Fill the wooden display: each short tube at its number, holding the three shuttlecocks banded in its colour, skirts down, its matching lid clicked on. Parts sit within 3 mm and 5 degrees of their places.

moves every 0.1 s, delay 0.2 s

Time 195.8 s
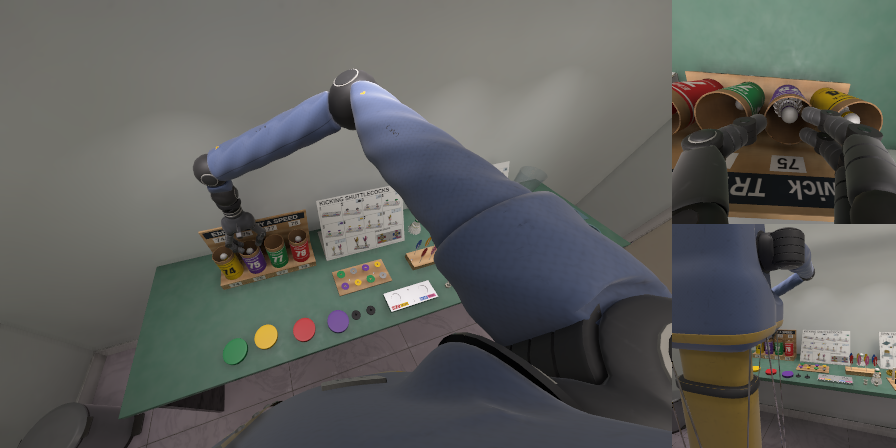C548 R409683387500600500404500470044t500466676i515532678m485533678e506549386

hold
hold
R499500498t500504500i500496500m500496500
R499501498t500505500i500495500m500495500
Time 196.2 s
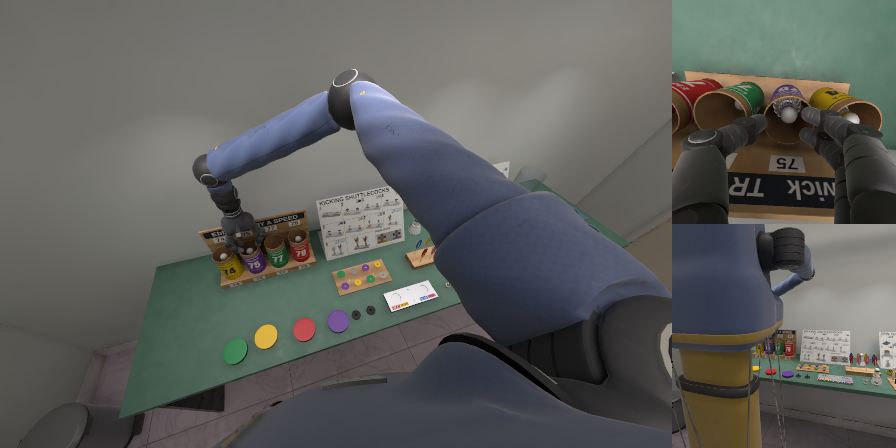C548 R408683387500600500404500470044t500466676i515532678m485533678e506549386

R499503498i500495500m500495500
R498504498t500505500i500495500m500495500
R498504498t500505500i500495500m500495500
R498502498t500499500i500495500m500495500
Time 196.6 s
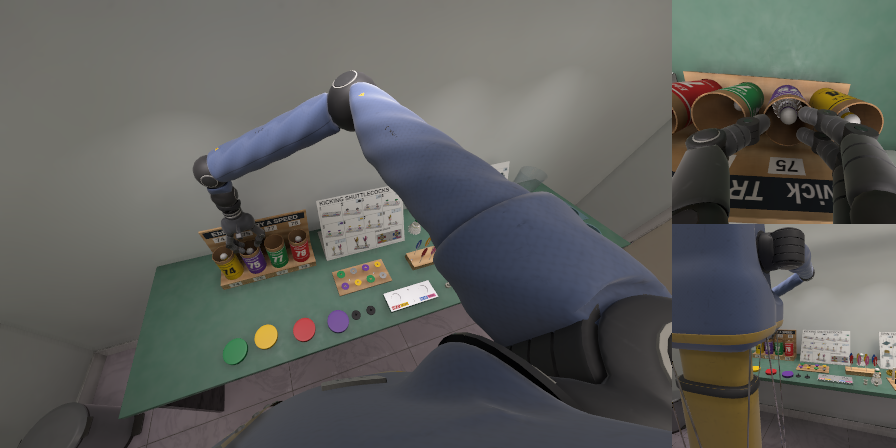C548 R408685387500600500404500470033t500472676i515527678m485527678e506551386

R499502498t500499500i500495500m500495500
Ri500495500m500495500
Ri500495500m500495500
Ri500495500m500495500
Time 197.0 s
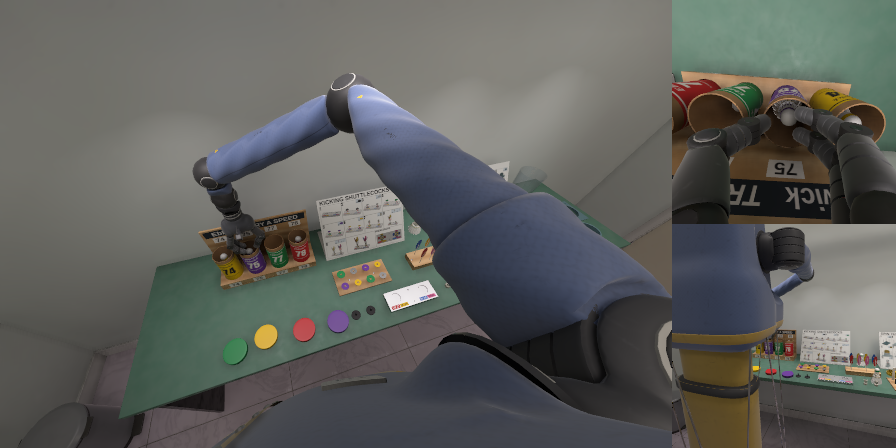C548 R408685387500600500404500470027t500471676i515521678m485521678e505551386

Ri500495500m500495500
Ri500495500m500495500
Ri500495500m500495500
Ri500495500m500495500
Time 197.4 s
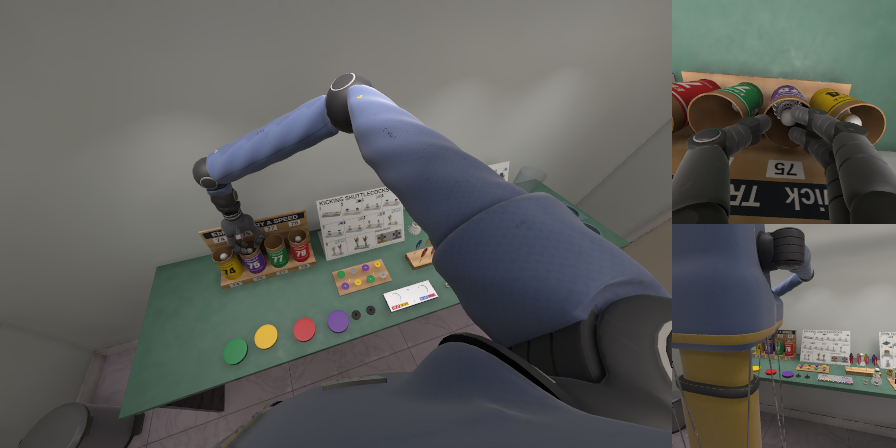C548 R408685387500600500404501470022t500471676i515516678m485516678e505551386

Ri500495500m500495500
Ri500495500m500495500
Ri500495500m500495500
Rt500502500i500499499m500499499
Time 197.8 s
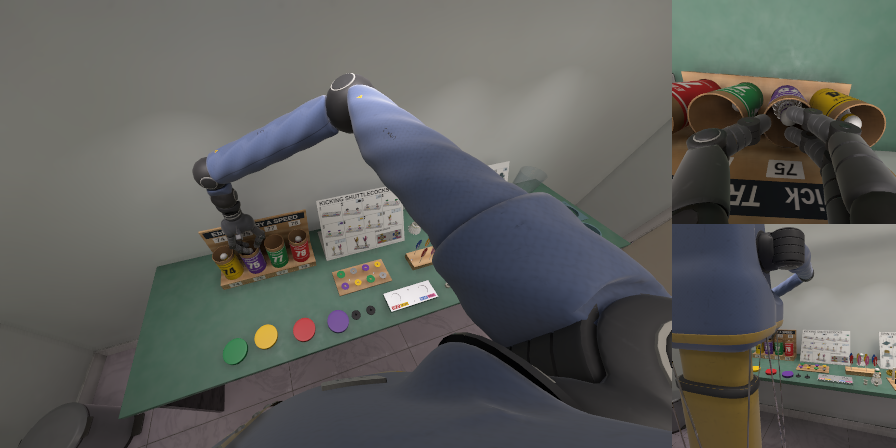C548 R408685387500600500404501470016t500471676i515510678m485510678e505551386

R499500499i500500499
R498500500
R498501501
R498501501
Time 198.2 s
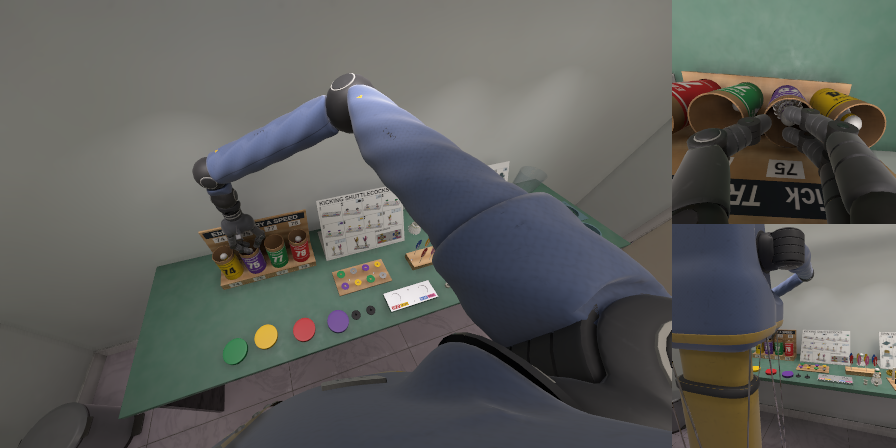C548 R408685387501600500404501470015t500472676i515509677m485509677e505551386

R498500501
R498500501
hold
R498501499
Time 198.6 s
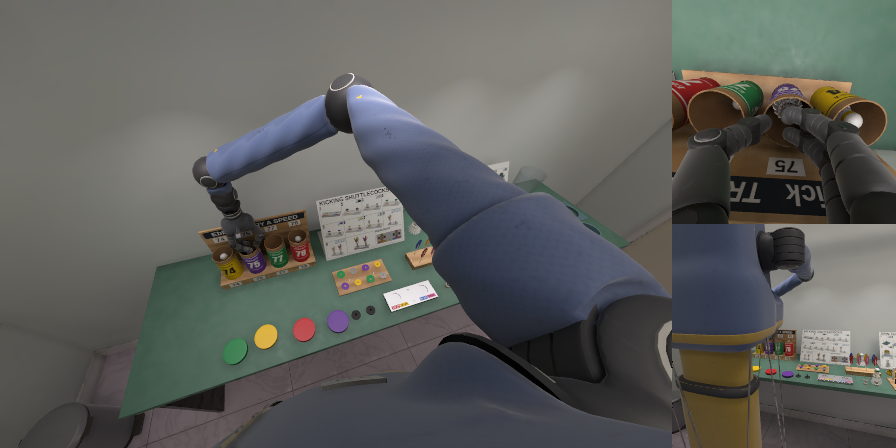C548 R407685388501600500404501471015t500472676i515509677m485509677e504551386

hold
hold
R499500499
hold
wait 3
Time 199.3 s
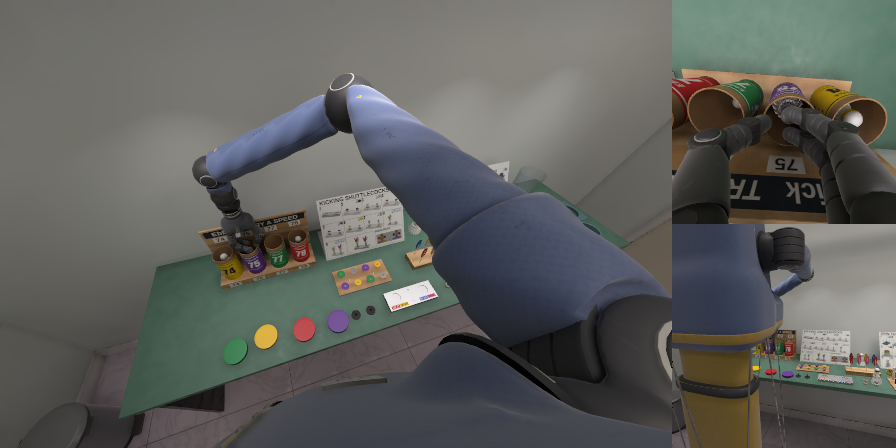C548 R407685389501600500404501471015t500472676i515509677m485509677e504551386

hold
R499498498
R499497498
R499495498t500499500i500506501m500506501
R499493498t500495500i500516501m500516501
R499492499t500493501i500520501m500520501
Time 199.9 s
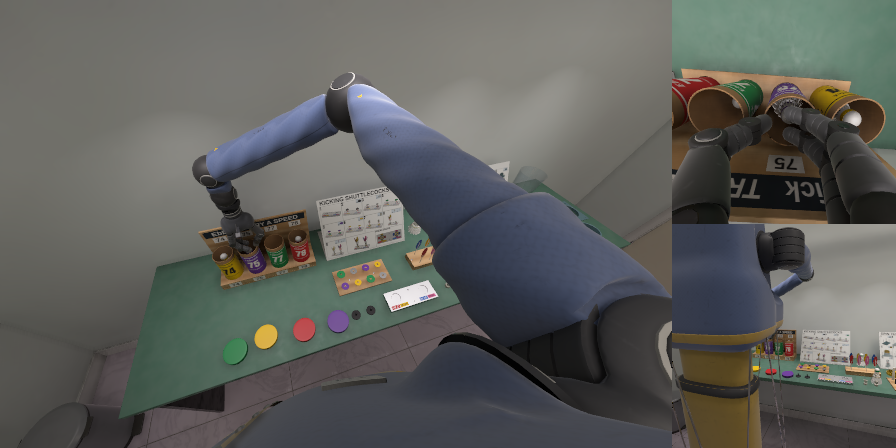C548 R407684388500600500404500470015t500473676i515510677m485510677e505551386

R500492499t500494500i500519500m500518500
R500494499
hold
hold
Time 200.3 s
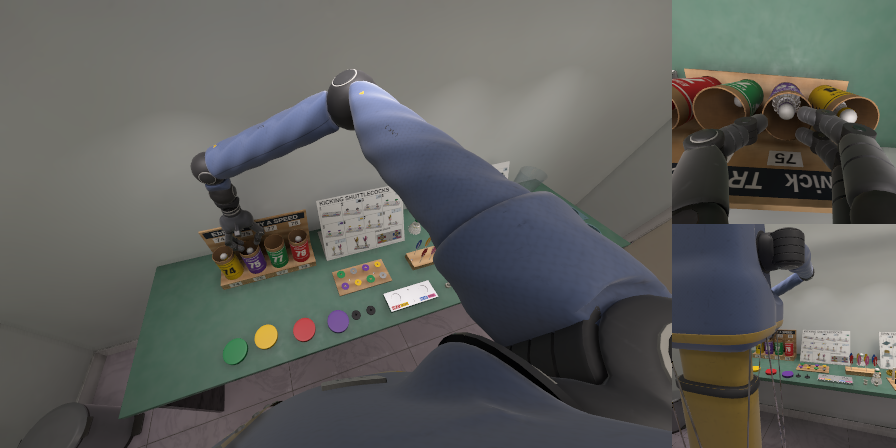C548 R407682388500600500404500470043t500466676i515531678m485531678e506549386

Rm500501500
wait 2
R500500498t500504500i500495500m500495500
R500501497
R500501497t500504500i500495500
R500501497t500504500i500495500m500495500
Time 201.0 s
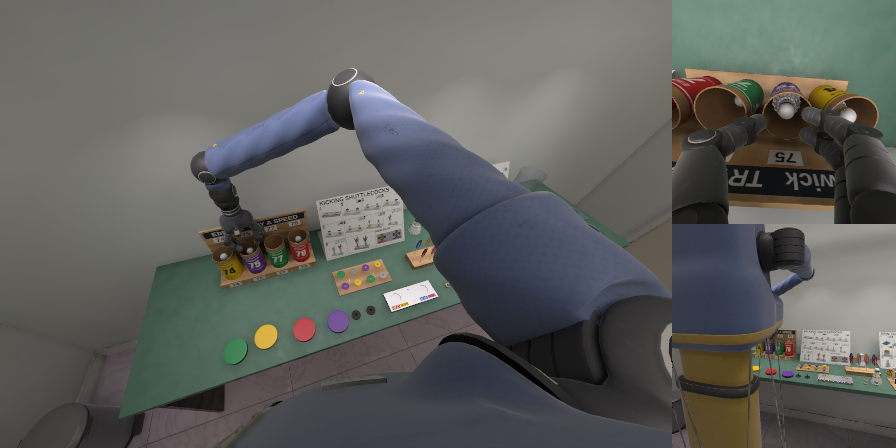C548 R407682388500600500404500470039t500468676i515530678m485529678e506549386

R501501497t500504500i500495500m500495500
R501501497t500504500i500495500m500495500
R500500497t500504500i500495500m500495500
Rt500504500i500495500m500495500
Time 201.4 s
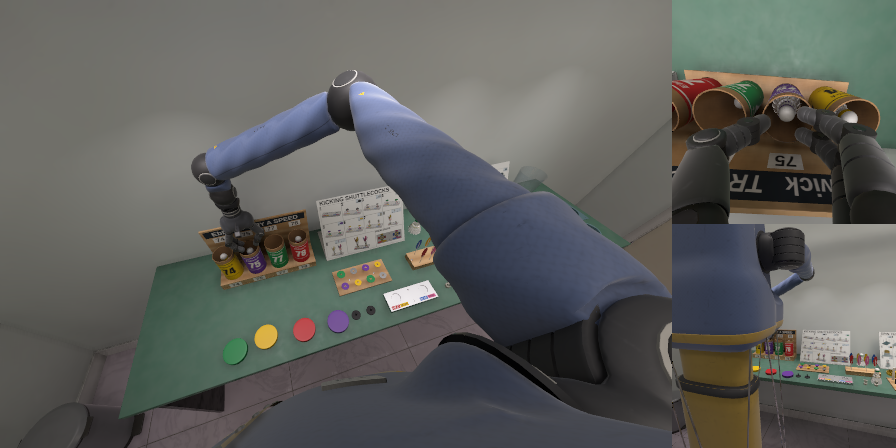C548 R408683388500600500404500470030t500472676i515525678m485525678e506550386

Rt500504500i500495500m500495500
Rt500504500i500495500m500495500
Rt500504500i500495500m500495500
Rt500504500i500495500m500495500
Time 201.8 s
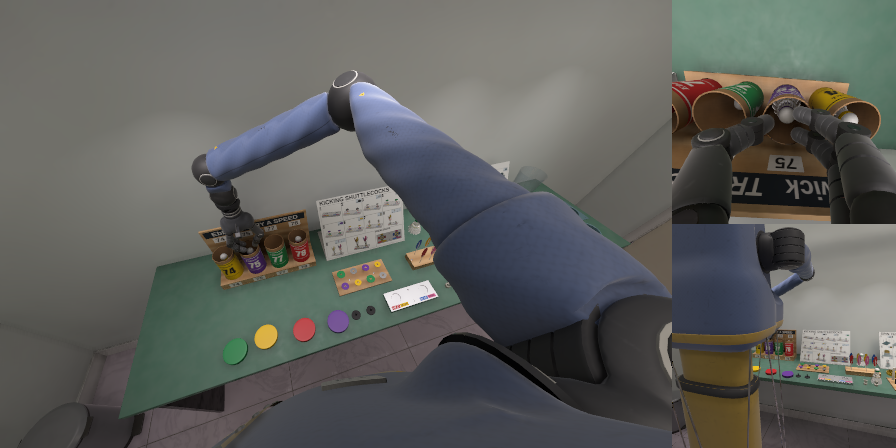C548 R408683387500600500404500470020t500477676i515519678m485519678e506550386

Rt500504500i500495500m500495500
Rt500504500i500495500m500495500
Rt500504500i500495500m500495500
Rt500504500i500495500m500495500
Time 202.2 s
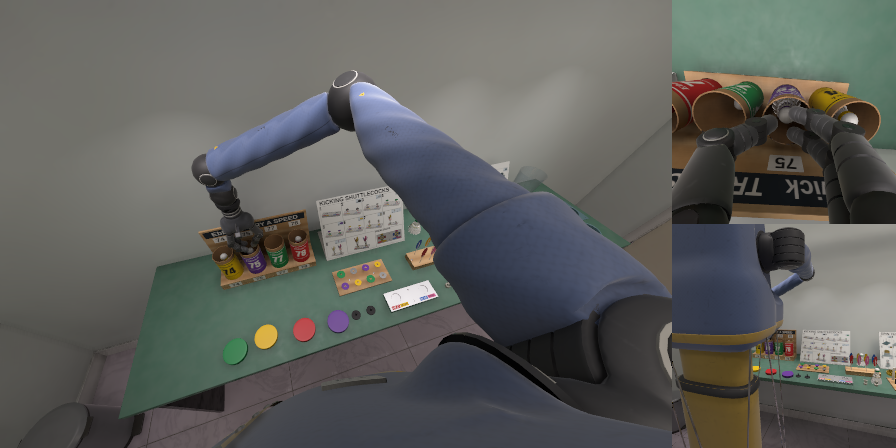C548 R408683387500600500404500470010t500481676i515514678m485514678e506550386

Rt500504500i500495500m500495500
Rt500504500
R500500499t500504501
R500501499t500504501
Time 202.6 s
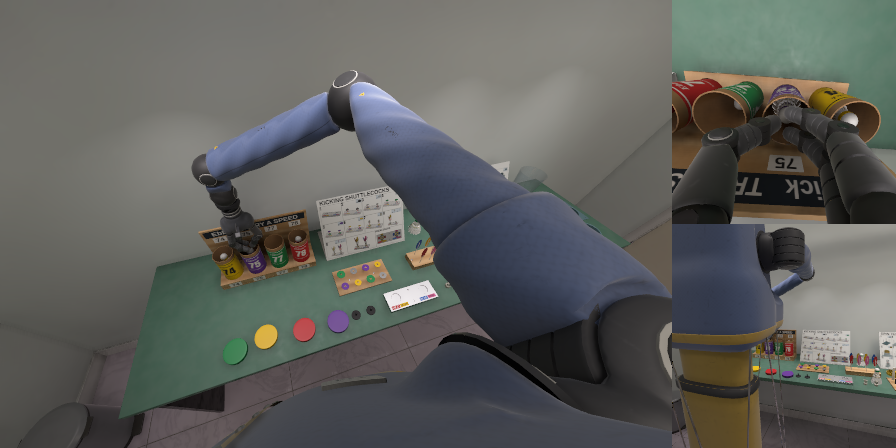C548 R408683387500600500404500470000t500486676i515508678m485508678e506550386

R500502499t500502500
R499503499t500503498i500497499m500497499
R499503498t500504497i500496498m500496498
R500502498t500507497i500494498m500494498
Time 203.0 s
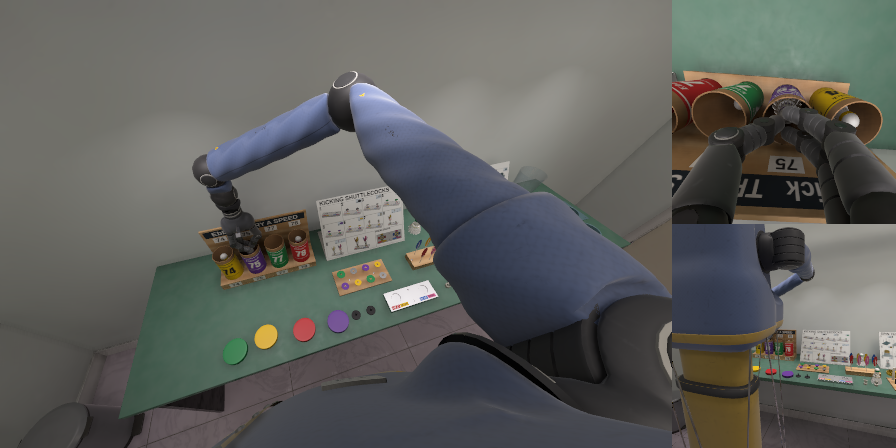C548 R408684387500600500404500470000t500490677i515507678m485507678e506551386

R500502498i500495498m500495498
hold
R499501498t500505498
Rt500504498
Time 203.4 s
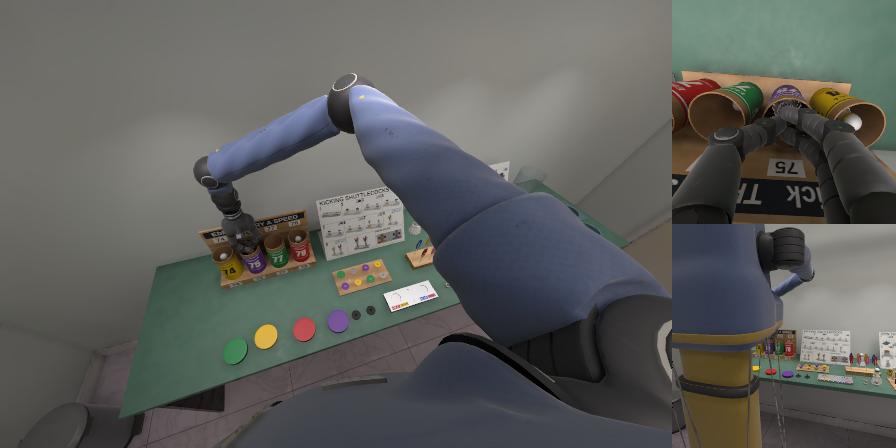C548 R408685387500600500404500470000t500492675i515504677m485504677e506552386

Ri500497498
hold
Ri500496498
Rt500505498
hold
R499500499
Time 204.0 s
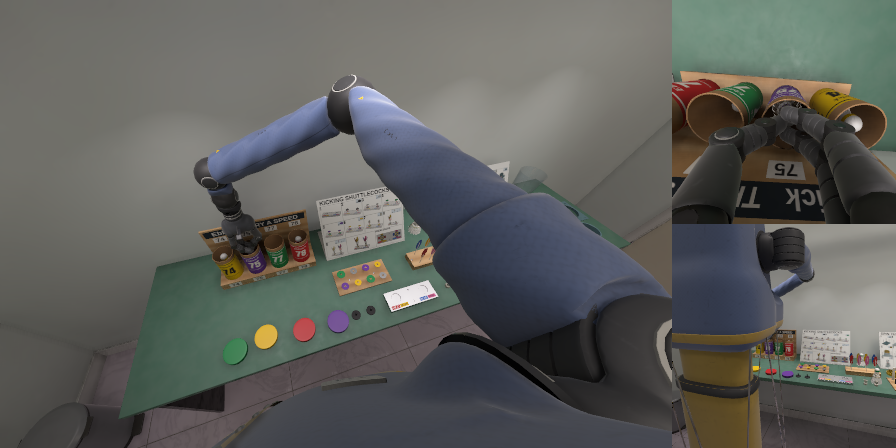C548 R408686387500600500404500470000t500492675i515504677m485504677e506552386

R499501499
hold
R499501499
R499501500
R498501501
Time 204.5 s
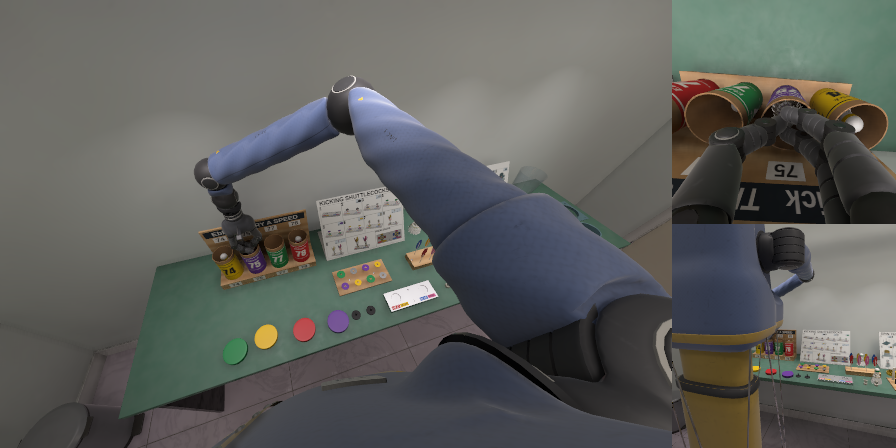C548 R408687387500600500404500470000t500492675i515505677m485504677e505553386

R498500501
R498500501
R498501500
R498501500
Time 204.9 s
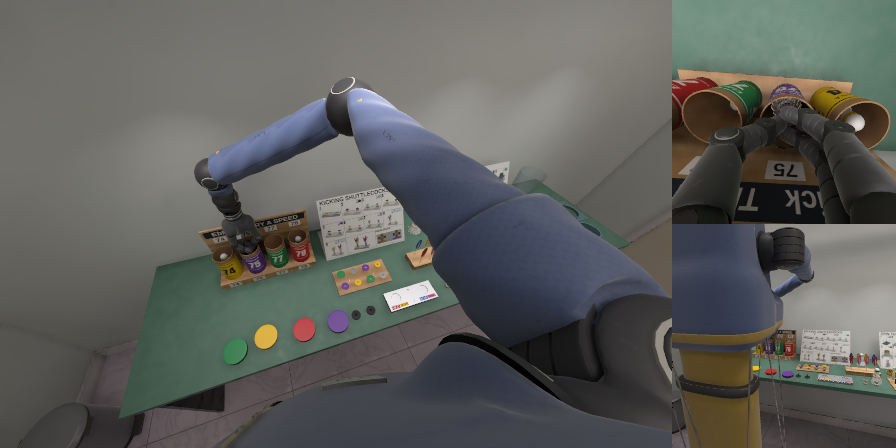C548 R407687388500600500404500470000t500492675i515504677m485504677e505553386

R499500499
hold
hold
hold
hold
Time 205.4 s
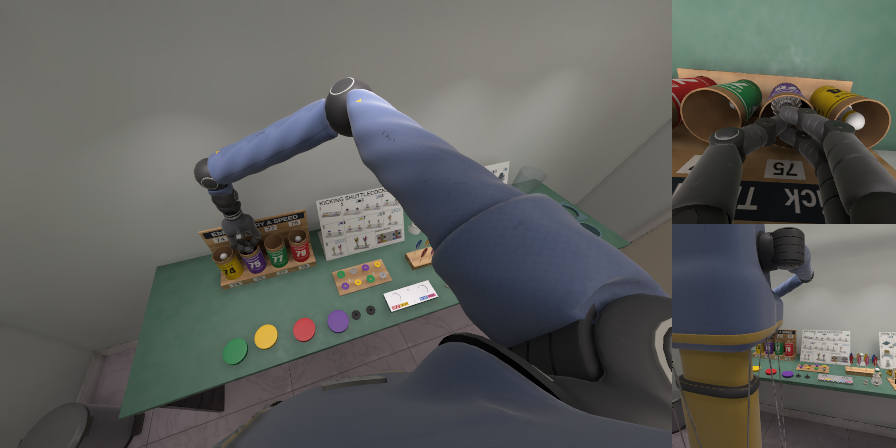C548 R407687389500600500404500470000t500492675i515504677m485504677e505553386

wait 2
R499498499
R499497499t500504498i500497499
R499495498t500497499i500505500m500504500
R500493498t500485501i500513500m500512500
R500490498t500475501i500527501m500527501
R500489498t500477501
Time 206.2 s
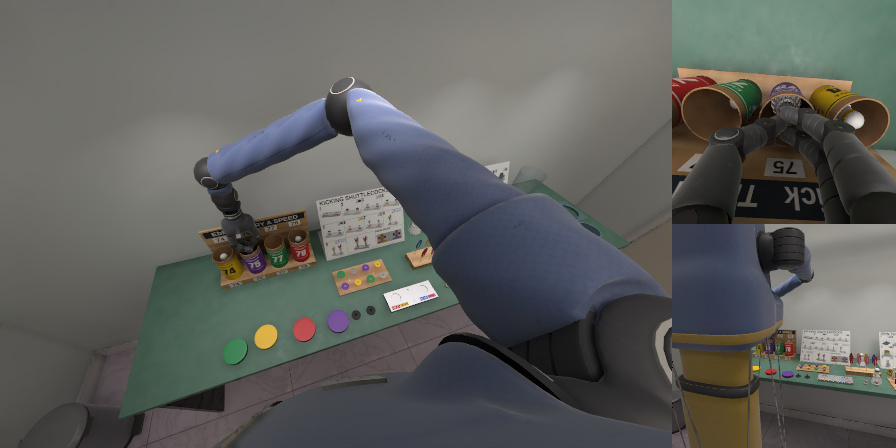C548 R407686388500600500404500470000t500491675i515506677m485505677e505552386

R499489498i500518501m500519501
R499491499t500494500m500508500
R499494499
Rm500501500
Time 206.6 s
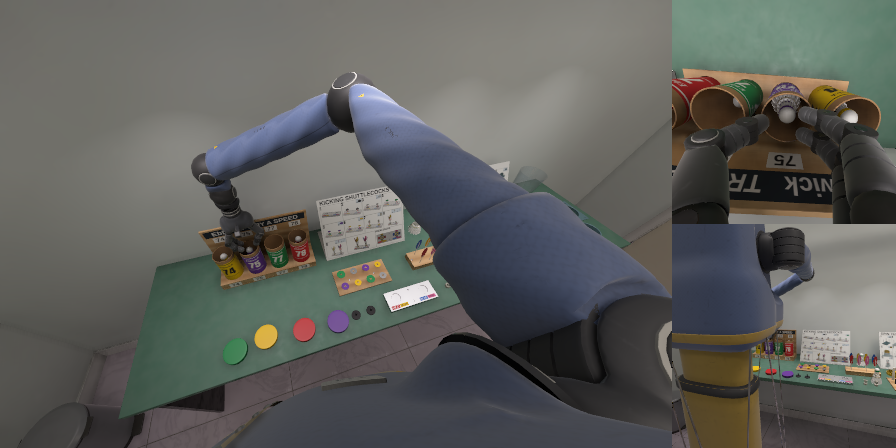C548 R407682388500600500405500470042t500467676i515531678m485531678e506550386

hold
hold
R506498501
R513496504
R521495506
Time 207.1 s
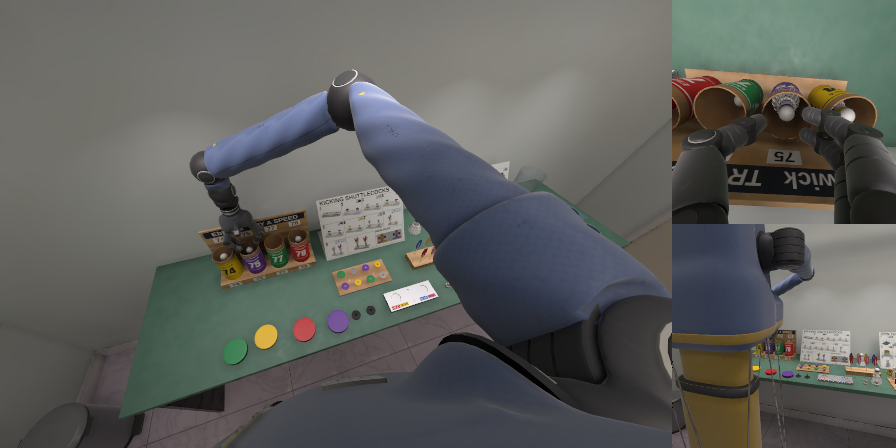C548 R408681388500600500405500470045t500466676i515533678m485533678e507550386

R525496506e521495506
R531496508
R535496509
R540498510
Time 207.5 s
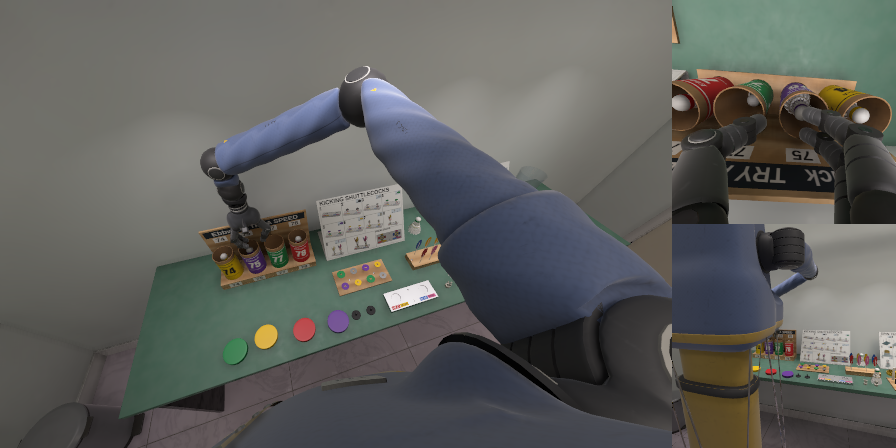C548 R418681392500600500405500470045t500466676i515533678m485533678e516548389

R541498509e539497507
R540498509e536496505
R539498510e535496504
R536499510e533498503
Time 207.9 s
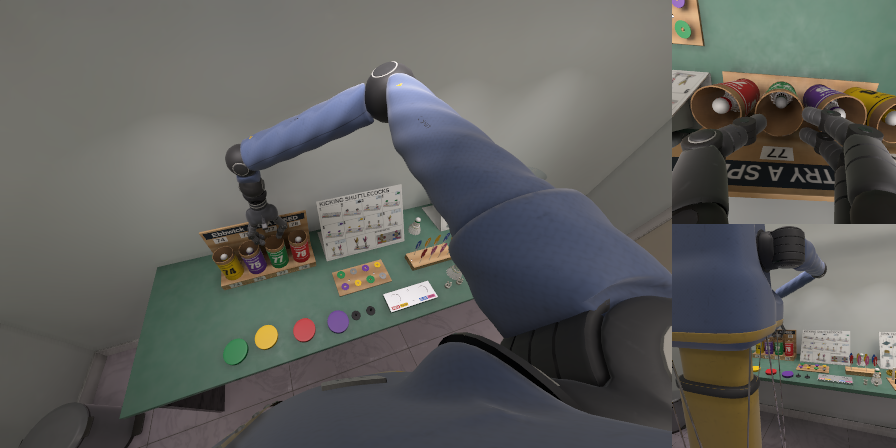C548 R433680395500600500404500470045t500466676i515533678m485533678e532546392

R532500509e529499502
R526502507e522502501
R521502506e519501501
R517503504
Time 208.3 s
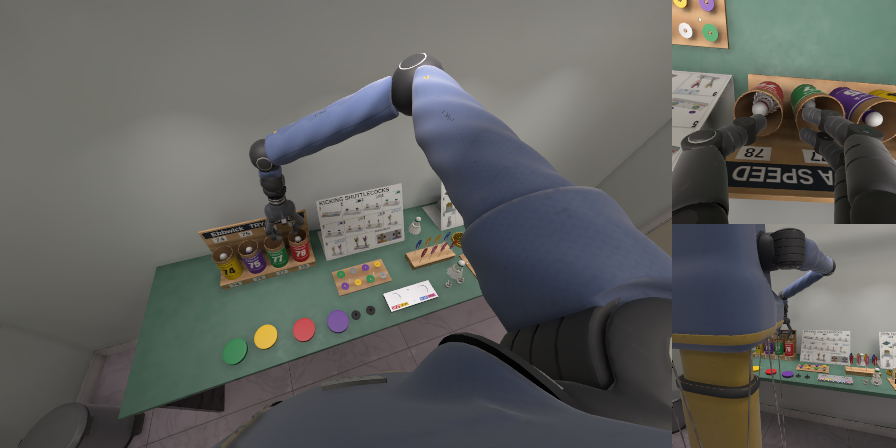C548 R449679400500600500405500470045t500465676i515533678m485533678e545543392

R513502502
R510502501
R508501501
R505500500
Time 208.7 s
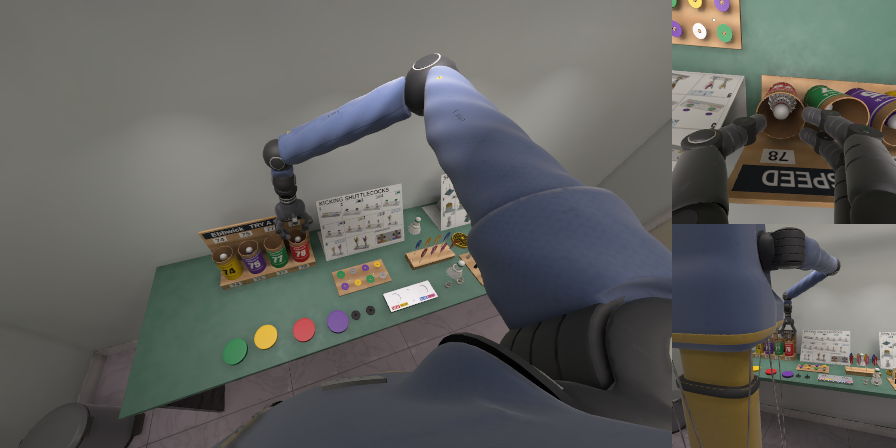C548 R454681402500600500405500470045t500465676i515533678m485533678e550544392

hold
hold
hold
R499500499t500504500i500495500m500495500
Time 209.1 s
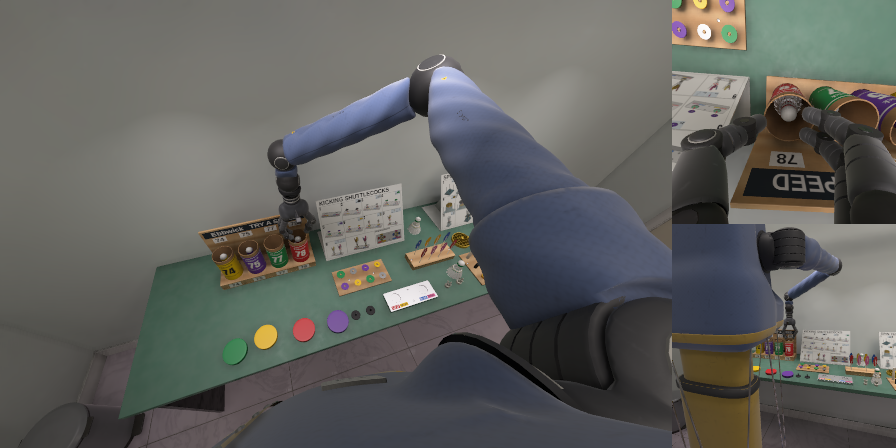C548 R456682402500600500405500470045t500465676i515533678m485533678e551545392

R499501498
R499501498t500504500i500495500m500495500
R499501498t500504500i500495500m500495500
R499501498t500504500i500495500m500495500
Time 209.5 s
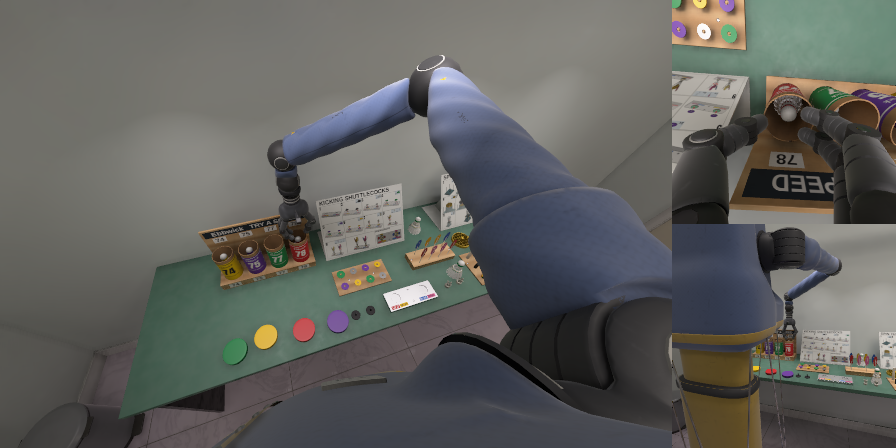C548 R456682402500600500404500470037t500469676i515529678m485528678e551545392

R499501497t500504500i500495500m500495500
Rt500504500i500495500m500495500
Rt500504500i500495500m500495500
Rt500504500i500495500m500495500
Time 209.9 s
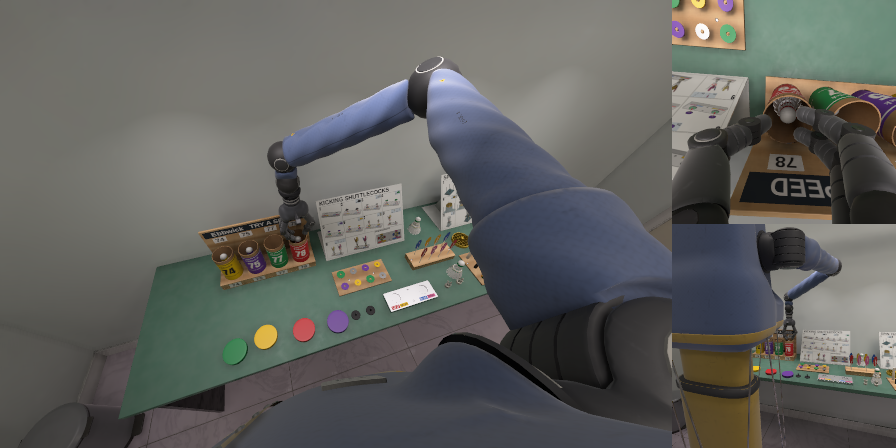C548 R456683402500600500404500470027t500474676i515523678m485523678e551546393

Rt500504500i500495500m500495500
Rt500504500i500495500m500495500
Rt500504500i500495500m500495500
Rt500504500i500495500m500495500
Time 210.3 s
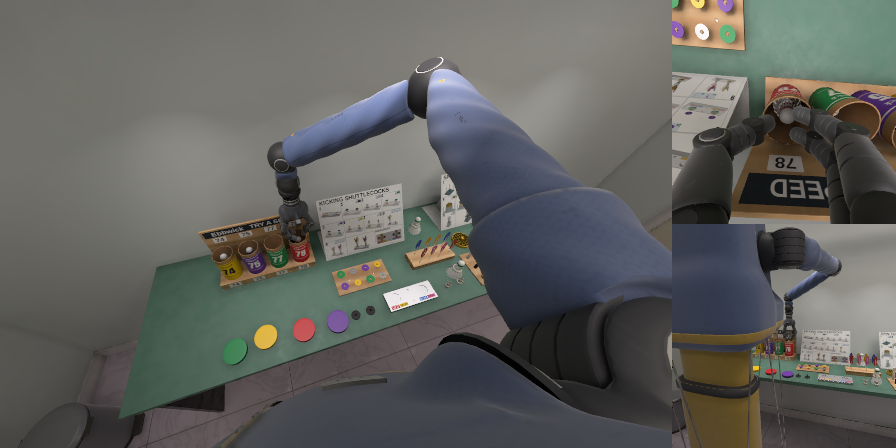C548 R456683402500600500404500470017t500478676i515518678m485518678e551546393

Rt500504500i500495500m500495500
Rt500504500i500495500m500495500
Rt500504501i500495500m500495500
Rt500504501i500495500m500495500
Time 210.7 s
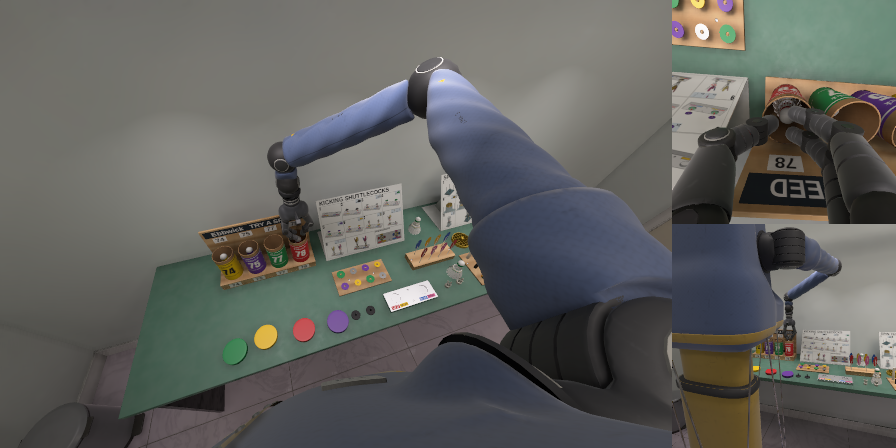C548 R456683402500600500404500470006t500483676i515512678m485511678e551546393

Rt500504500i500496500
Rt500506500
R499501499t500503499i500498499m500498499
R499503499t500505498i500496498m500496498
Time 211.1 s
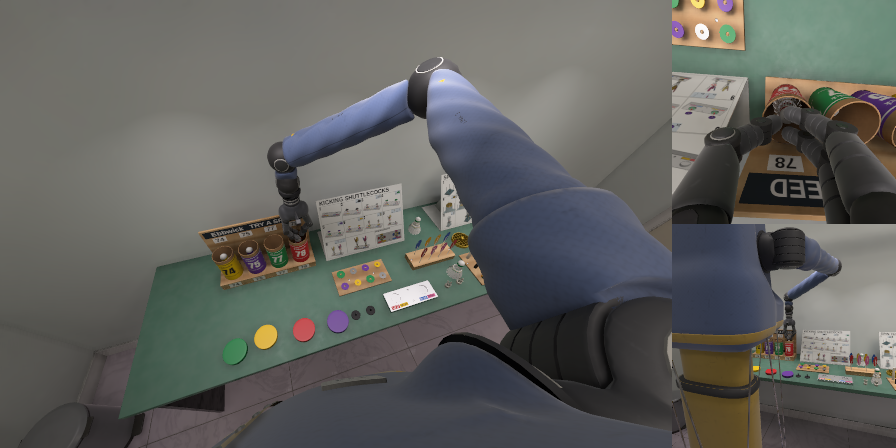C548 R456683402500600500404500470000t500487677i515507678m485507678e551546393

R499504498t500506497i500494498m500494498
R499504498t500507497i500494498m500495498
R500503498
R500502499m500496498
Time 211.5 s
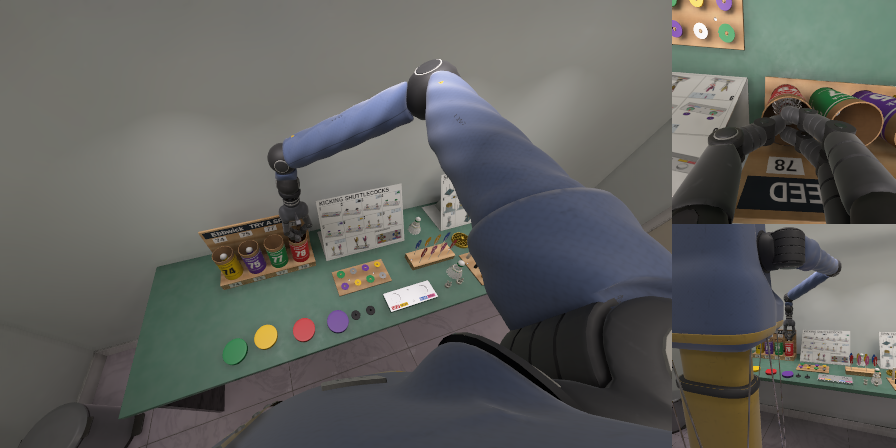C548 R456685402500600500404500470000t500491676i515505677m485504677e551547393

R500501499
hold
hold
hold
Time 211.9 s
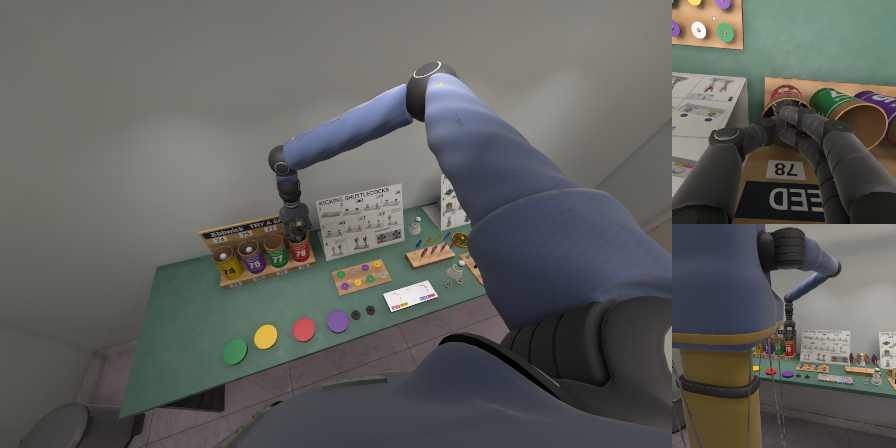C548 R456686402500600500404500470000t500492676i515504677m485504677e551548393

R499499498
R499500498
R499501499
hold
R499500499
R499500500
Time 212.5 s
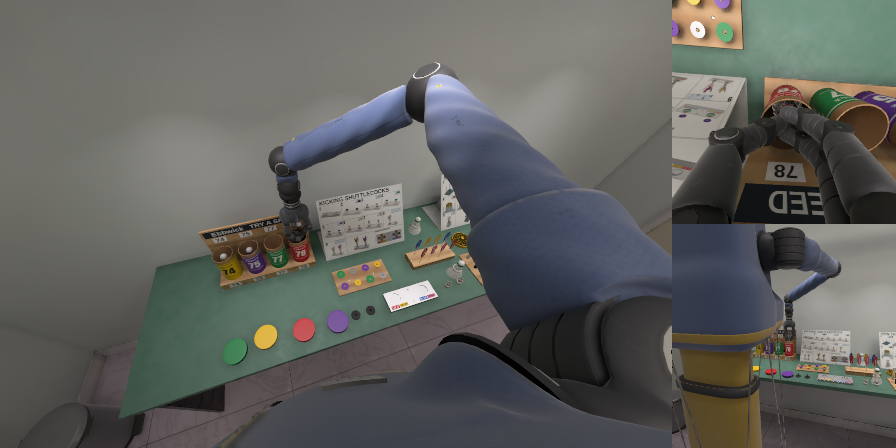C548 R456687402500600500404500470000t500492676i515504677m485504677e550548393

R499501500
R498501501
hold
R498501501
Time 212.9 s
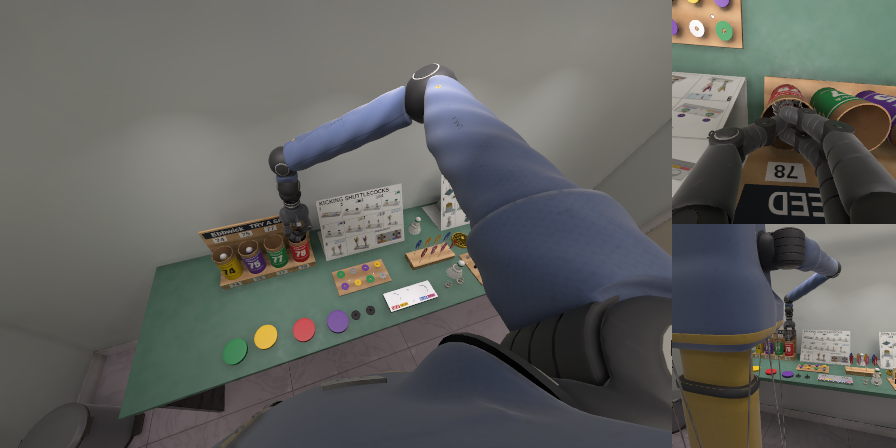C548 R456687402500600500404500470000t500492676i515504677m485504677e550549393

hold
R499500500i500497499
hold
hold
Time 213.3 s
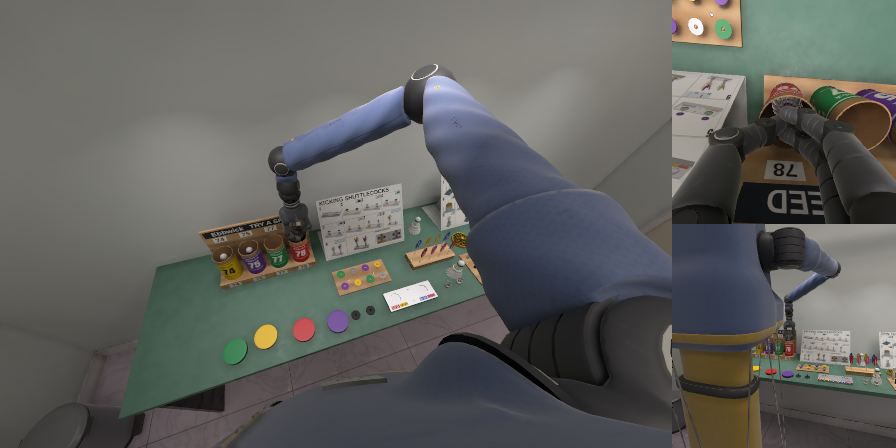C548 R455687403500600500404500470000t500492676i515503677m485504677e550549393

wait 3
R500498498
R500496498
R499495498
R499494498t500505498m500497499
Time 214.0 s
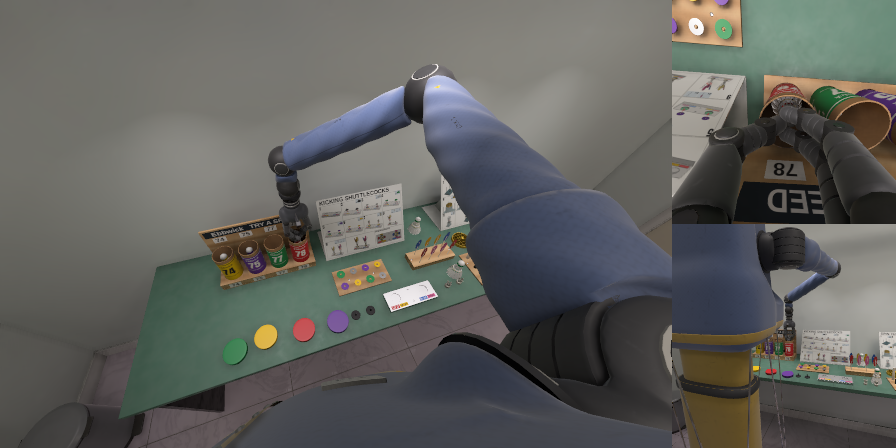C548 R456687403500600500404500470000t500492676i515504677m485504677e550549393

R500492499t500498499i500505500m500505500
R500489499t500485501i500512500m500512500
R499488499t500482501i500528501m500527501
R499489499t500477501i500524501
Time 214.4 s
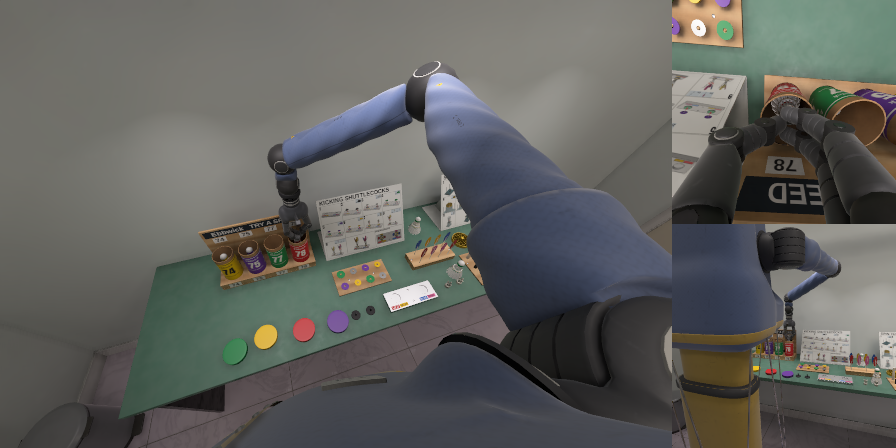C548 R455684403500600500404500470003t500485676i515510677m485510677e551547393

R499490499i500518501m500518501
R500491499i500508500m500508500
hold
R499497498
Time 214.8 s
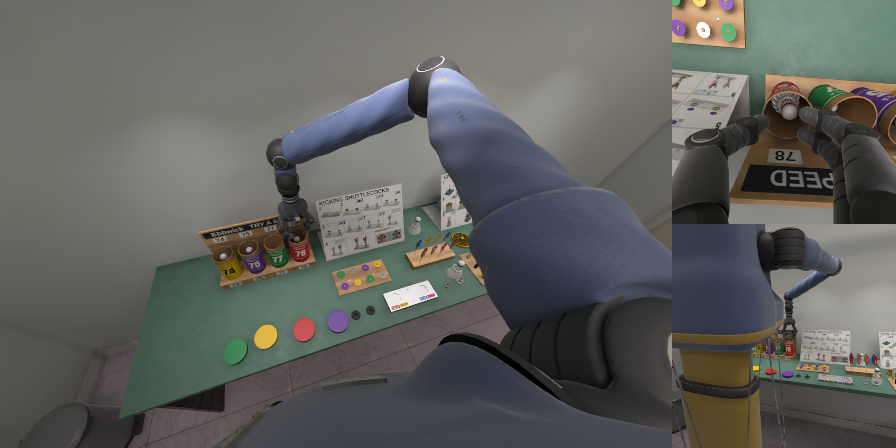C548 R456680403500600500404500470043t500467676i515532678m485532678e551545392

hold
hold
hold
R499501498t500504500i500495500m500495500
R499503497
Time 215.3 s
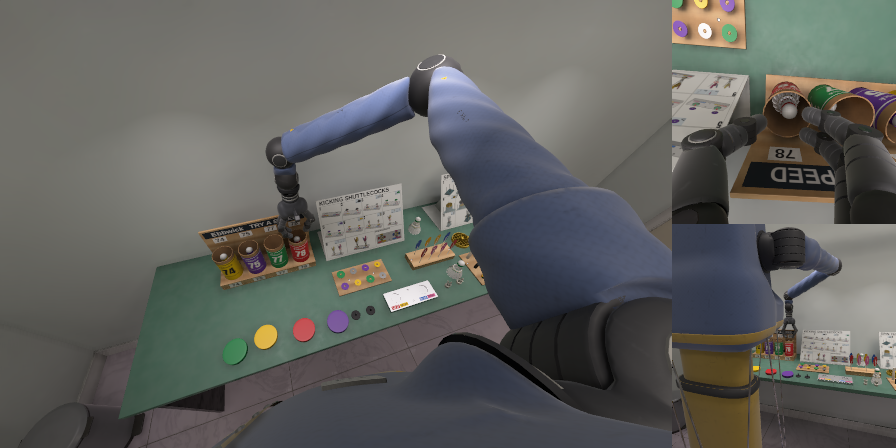C548 R455680403500600500404500470044t500466676i515533678m485533678e551545392

R498504497t500504500i500495500
R497503497t500504500i500495500m500495500
R497503497t500504500i500495500m500495500
R498503497t500504500i500495500
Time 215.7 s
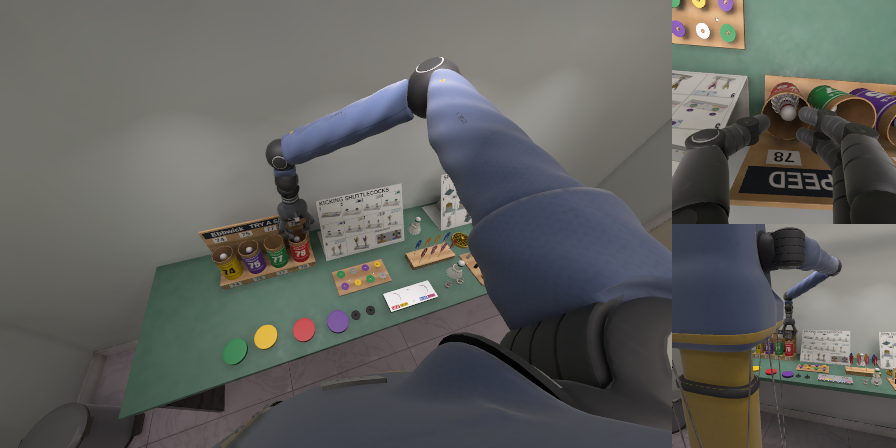C548 R455682402500600500404500470034t500471676i515527678m485527678e550546393

R498503498t500504500i500495500m500495500
R498503498t500504500i500495500m500495500
Rt500504500i500495500
Rt500504500i500495500m500495500
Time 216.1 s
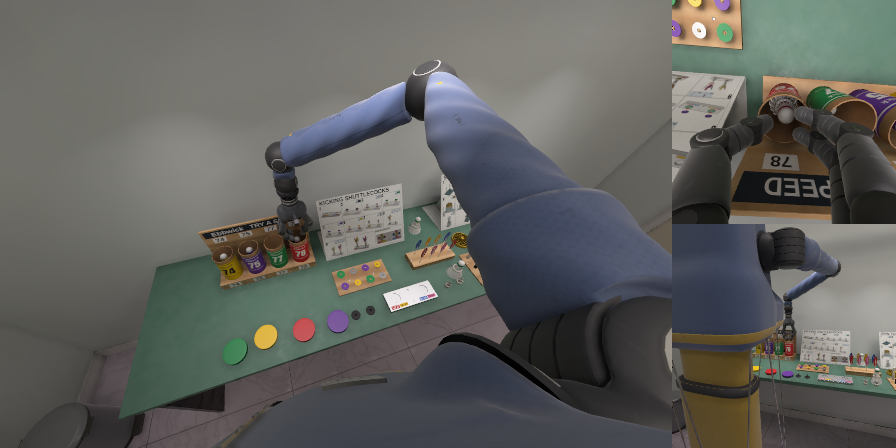C548 R454684402500600500405500470022t500476676i515521678m485521678e550547393

Rt500504500i500495500m500495500
Rt500504500i500495500m500495500
Rt500504500i500495500m500495500
Rt500504500i500495500m500495500
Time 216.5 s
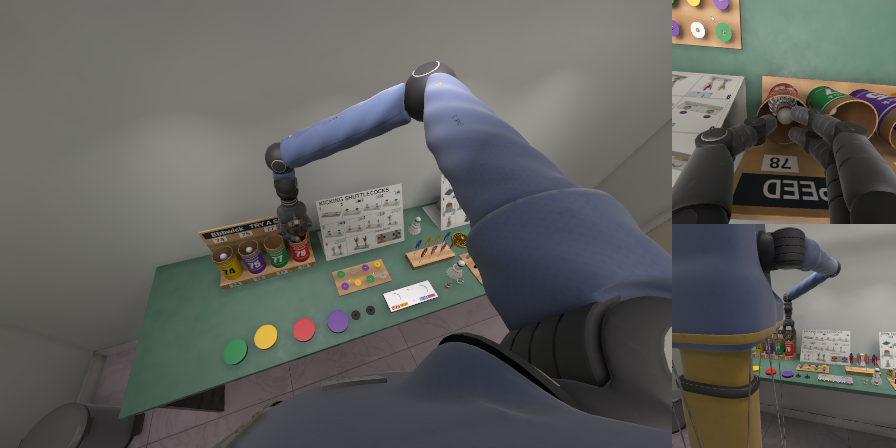C548 R454684402500600500404500470012t500481676i515515678m485516678e550547393

R499500498t500504501i500495500m500495500
R499502498t500504501i500495500m500495500
R499503498t500504500i500495500m500495500
R500503499t500505500m500496500e498502500
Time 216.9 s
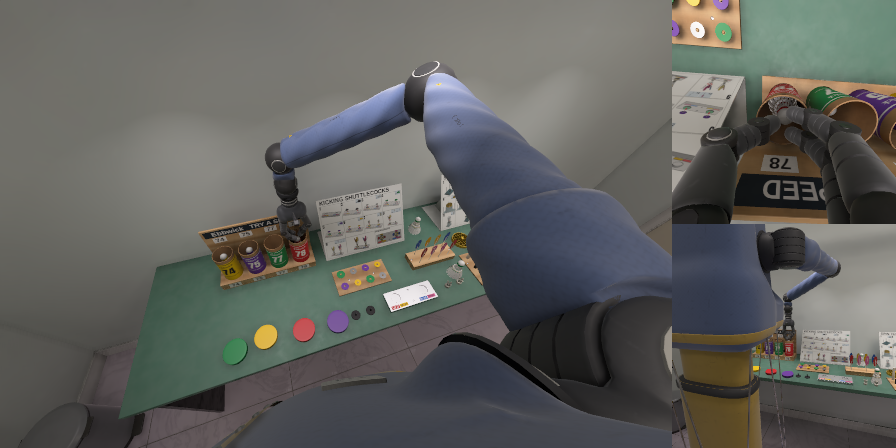C548 R454685401500600500404500470003t500485677i515510678m485511678e549548393

R500502499t500506500
R500502499t500503499i500498499m500498499
Rt500505497i500495498m500495498
R500500499t500507496i500493497m500493497
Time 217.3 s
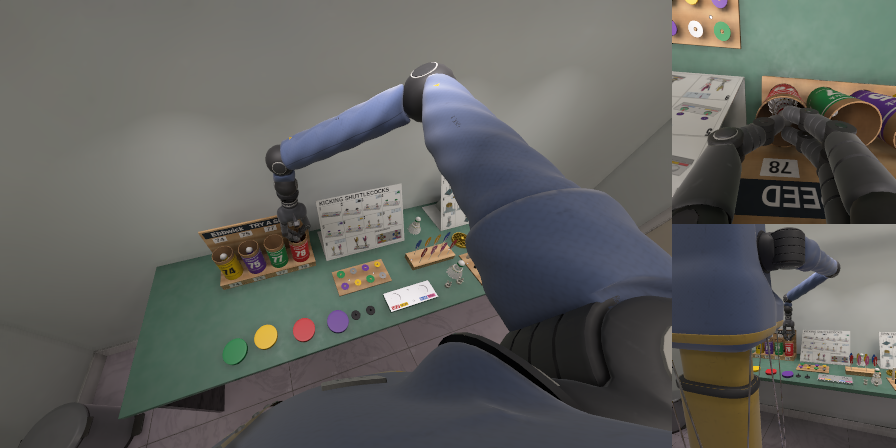C548 R454686402500600500404500470000t500491677i515507678m485507678e549548393

Rt500508496i500493497m500493497
hold
R499499498t500507497
hold
Rm500495498
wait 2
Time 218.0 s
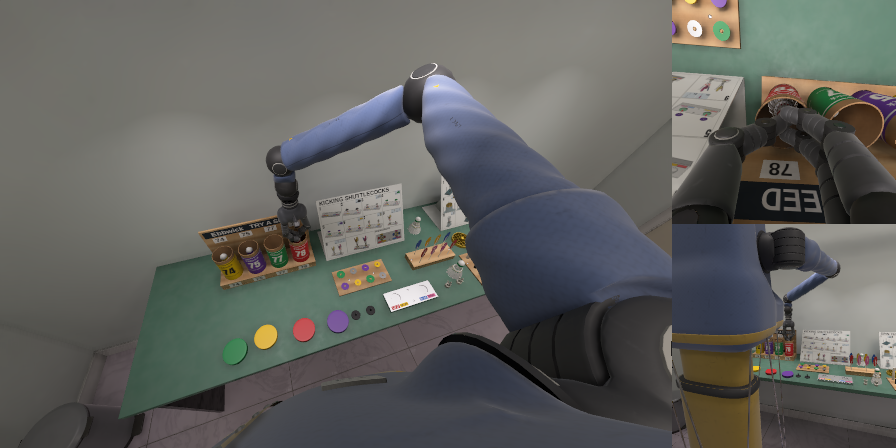C548 R454686401500600500404500470000t500493675i515504677m485504677e549548393

R499499499
R499500499
hold
R500500499
R501500500
R501500500
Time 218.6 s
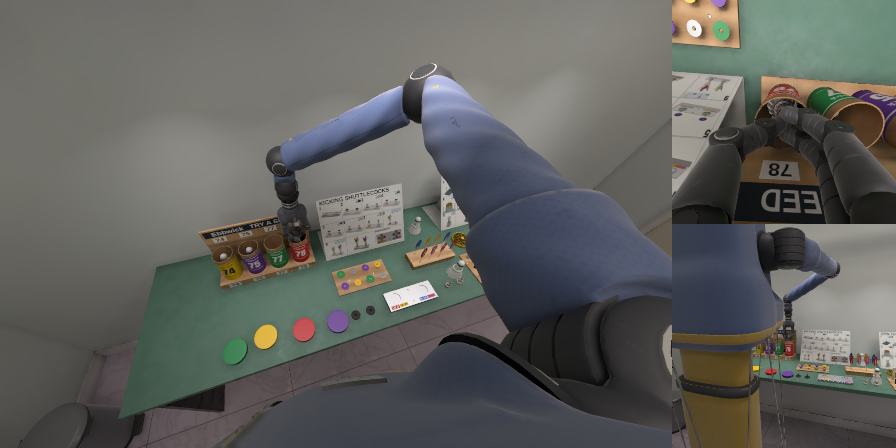C548 R454687402500600500404500470000t500493675i515504677m485504677e549549393

R501500500
R501500500
R501500500
R500500500
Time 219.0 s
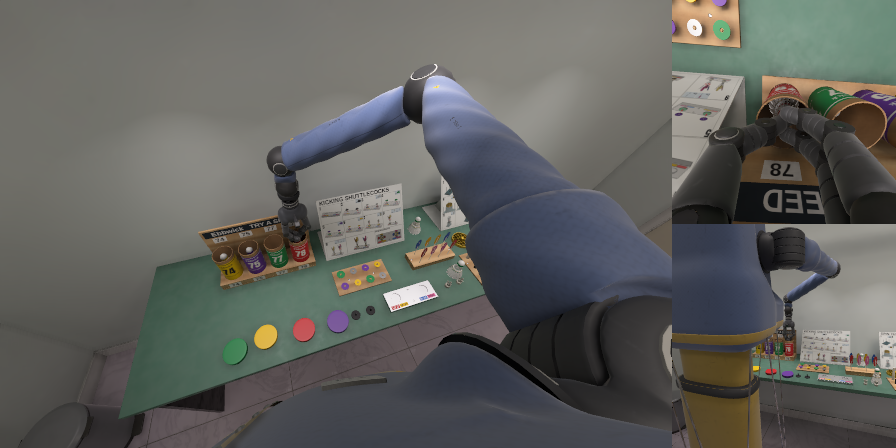C548 R455687402500600500404500470000t500493675i515504677m485504677e549549393

hold
hold
hold
hold
